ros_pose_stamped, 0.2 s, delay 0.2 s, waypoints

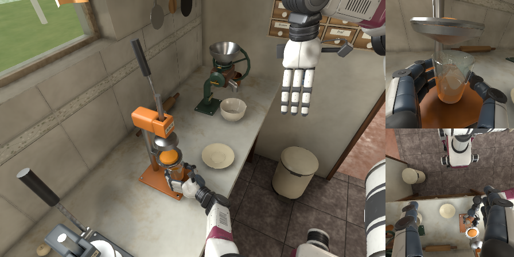R 468 -142 460, -22 1 -98, 0 100 1, 126, tips 0 -75 145, 23 74 147, 0 74 147, -23 74 147. L 814 -1 67, 94 -32 -8, -32 -95 0, 59, tips 0 43 145, 23 -36 147, 0 -34 147, -23 -32 147. Camera 472 409 804, 37 -62 -69, -88 -48 -5
right_pose: {position: {x: 0.4679, y: -0.1420, z: 0.4596}, orientation: {x: 0.000, y: -0.994, z: -0.003, w: 0.111}}
right_gripper: {position: 0.1261}
right_thumb: {thumb_x: 0.0000, thumb_y: -0.0753, thumb_z: 0.1451}
right_index: {index_x: 0.0230, index_y: 0.0736, index_z: 0.1467}
right_middle: {middle_x: 0.0000, middle_y: 0.0736, middle_z: 0.1467}
right_ring: {ring_x: -0.0230, ring_y: 0.0736, ring_z: 0.1467}
left_pose: {position: {x: 0.8142, y: -0.0012, z: 0.0675}, orientation: {x: 0.723, y: -0.120, z: 0.671, w: 0.109}}
left_gripper: {position: 0.0594}
left_thumb: {thumb_x: 0.0000, thumb_y: 0.0428, thumb_z: 0.1450}
left_index: {index_x: 0.0230, index_y: -0.0365, index_z: 0.1467}
left_middle: {middle_x: 0.0000, middle_y: -0.0343, middle_z: 0.1467}
left_ring: {ring_x: -0.0230, ring_y: -0.0324, ring_z: 0.1465}

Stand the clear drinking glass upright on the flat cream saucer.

right_pose: {position: {x: 0.4671, y: -0.1416, z: 0.4590}, orientation: {x: 0.000, y: -0.994, z: -0.003, w: 0.110}}
left_pose: {position: {x: 0.7799, y: -0.0427, z: 0.0775}, orientation: {x: 0.724, y: -0.118, z: 0.671, w: 0.106}}
left_gripper: {position: 0.0444}
left_thumb: {thumb_x: 0.0000, thumb_y: 0.0189, thumb_z: 0.1402}
left_index: {index_x: 0.0230, index_y: -0.0220, index_z: 0.1445}
left_middle: {middle_x: 0.0000, middle_y: -0.0189, middle_z: 0.1436}
left_ring: {ring_x: -0.0230, ring_y: -0.0201, ring_z: 0.1444}
